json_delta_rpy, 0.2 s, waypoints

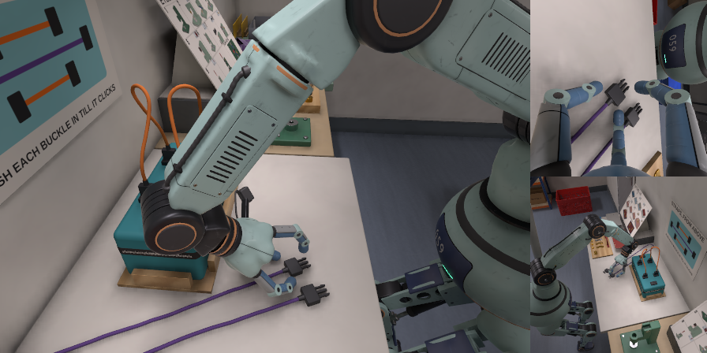R 362 93 26, -62 -32 -72, -72 60 35, 53, tips 0 -34 146, 30 17 146, -30 17 146. Base. Camera 374 465 499, 6 -79 -61, -100 -7 0

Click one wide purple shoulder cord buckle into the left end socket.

{"arm": {"position": {"x": -9.7, "y": -4.7, "z": -2.0}, "rotation": {"roll": 0.3, "pitch": -0.6, "yaw": -0.7}, "grip": 0.33, "thumb": {"thumb_x": 0.0, "thumb_y": 1.3, "thumb_z": 0.5}, "index": {"index_x": -1.5, "index_y": -0.6, "index_z": 0.2}, "middle": {"middle_x": 1.4, "middle_y": -0.6, "middle_z": 0.2}}, "base": {"forward": -0.7, "left": -0.1, "turn_left": 0.0}}
